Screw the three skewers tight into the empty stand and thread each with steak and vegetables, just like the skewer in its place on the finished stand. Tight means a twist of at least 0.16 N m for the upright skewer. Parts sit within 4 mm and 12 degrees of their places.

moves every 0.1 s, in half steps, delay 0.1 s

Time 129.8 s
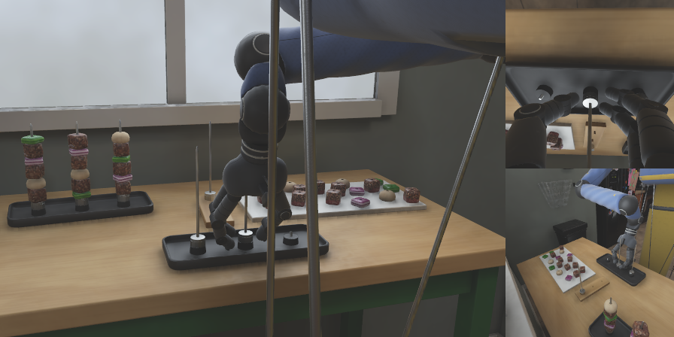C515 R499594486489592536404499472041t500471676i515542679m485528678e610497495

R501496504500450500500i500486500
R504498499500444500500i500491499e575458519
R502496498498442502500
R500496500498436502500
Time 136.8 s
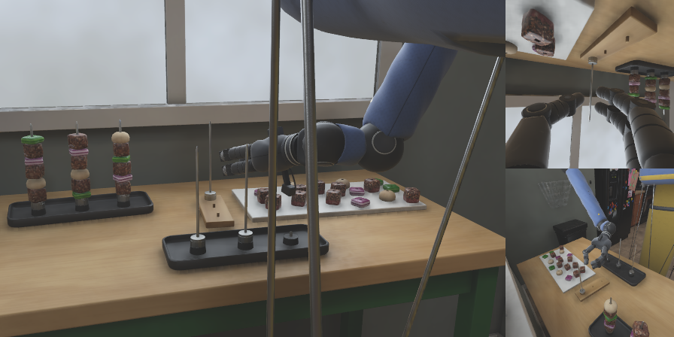C515 R492572534438525574423500436018t500479676i515520678m485520678e604468511

R472522534527490523500e515610448
R480514526515496514500e517574462
R483508517507498505500e516542477
R487506508e514526485
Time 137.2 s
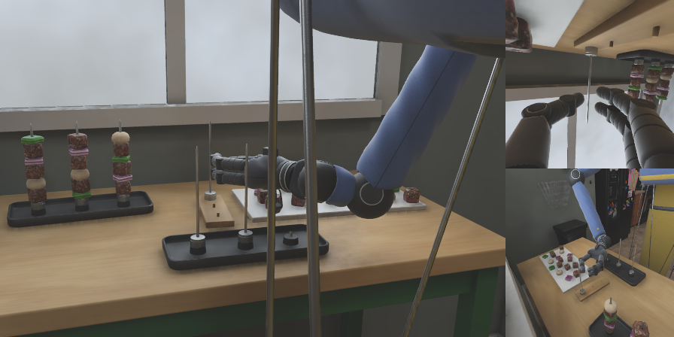C515 R486575542431505573427500431018t500479676i515520678m485520678e607484503

R493504503e514520489
R496502503e517516491
Re519512490
R500498498e519512490
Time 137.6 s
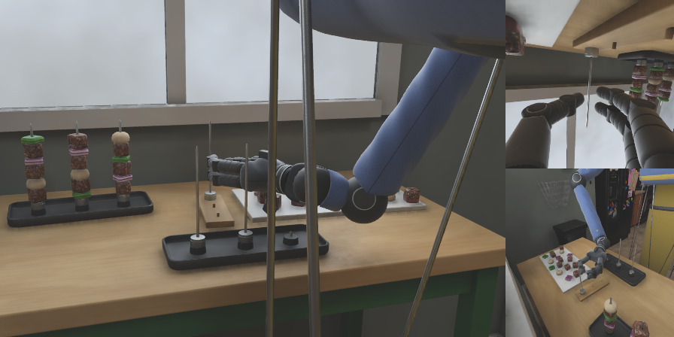C515 R485576543431504572427501431018t500479676i515520678m485520678e610488501

Re511510494
hold
hold
R489496508e507510495
